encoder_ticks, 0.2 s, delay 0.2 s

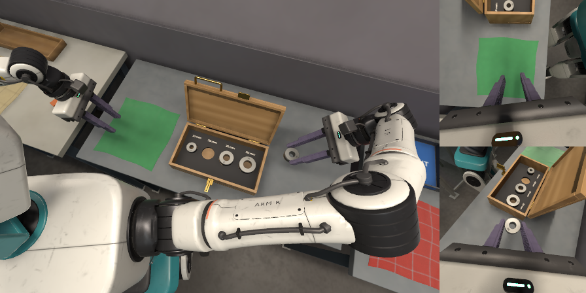R joints 6 121 -54 75 -15 89 40, 235 -562 116, 3 60 -80, 100 -5 0, 44. L joints 105 28 -96 107 -70 74 -26, 391 16 120, -6 -25 -97, -98 22 0, 42. Torso joints 328. Base. Camera 40 -325 725, 36 -1 -93, -8 -100 -1
2122,3429,1432,2902,1873,3062,2509,44,3248,2368,961,3262,1252,2894,1751,42,328,0,0,2048

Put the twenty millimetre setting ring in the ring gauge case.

2216,3535,1274,3052,1958,2961,2548,33,3248,2368,961,3262,1252,2894,1751,42,328,0,0,2048
